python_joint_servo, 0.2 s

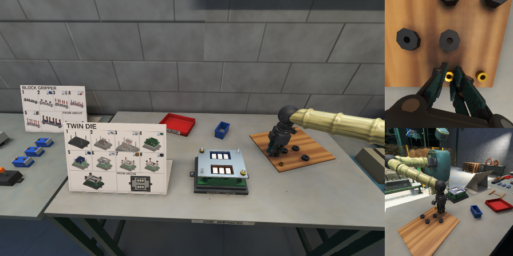R joints 104 62 62 100 -86 -73 -52, 736 -431 27, 0 0 -100, -100 4 0, 17. Torso joints 639. Base. Camera 137 -2 660, 79 -1 -62, -1 -100 0
arm.servo_j([1.807, 1.084, 1.084, 1.737, -1.507, -1.281, -0.911])
arm.gripper.move(0.017)
torso.move(0.639)
base.move(0.000, 0.000, 0.000)

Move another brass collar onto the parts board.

arm.servo_j([1.807, 1.083, 1.083, 1.736, -1.507, -1.281, -0.910])
arm.gripper.move(0.036)
